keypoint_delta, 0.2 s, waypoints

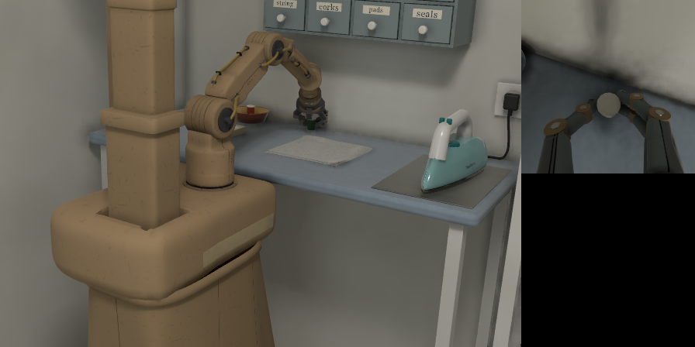R 157 445 1938, 11 68 72, 99 0 -15, 19, tips 0 -17 121, 10 16 122, -10 17 123. Camera 472, 1 30 95, 100 -3 0

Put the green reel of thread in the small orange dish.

R491480490513500497483500503t500510496i500493498m500490497
